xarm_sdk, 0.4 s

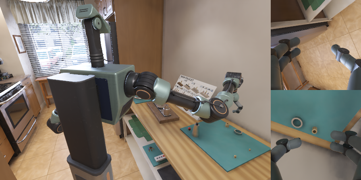R 490 -647 1026, 12 -8 -99, 32 95 -4, 50, tips 0 -34 131, 12 33 132, -12 33 132. L 458 326 848, 69 13 -72, -71 -8 -70, 60, tips 0 39 145, 12 -38 147, -12 -38 146. Base. Camera -434 -426 1498, 84 40 -37, 42 -91 -5
right.set_servo_cartesian([489.5, -647.4, 1026.2, -177.8, 8.0, 161.6])
right.set_gripper_position(337)
right.move_thumb(0.0, -34.1, 130.7)
right.move_index(11.5, 32.9, 131.7)
right.move_middle(-11.5, 33.0, 131.7)
left.set_servo_cartesian([458.5, 326.4, 847.6, -135.8, 2.0, -81.6])
left.set_gripper_position(406)
left.move_thumb(0.0, 39.1, 145.3)
left.move_index(11.5, -38.0, 146.8)
left.move_middle(-11.5, -38.4, 146.4)
base.move(0.0, 0.0, 0.0)

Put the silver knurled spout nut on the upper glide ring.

right.set_servo_cartesian([490.0, -721.2, 1036.8, -177.0, 4.9, 167.1])
right.move_thumb(0.0, -34.4, 130.6)
right.move_index(11.5, 33.3, 131.7)
right.move_middle(-11.5, 33.1, 131.8)
left.set_servo_cartesian([458.2, 326.5, 847.6, -135.8, 1.9, -81.6])
left.move_thumb(0.0, 39.4, 145.3)
left.move_index(11.5, -38.3, 146.7)
left.move_middle(-11.5, -38.3, 146.4)
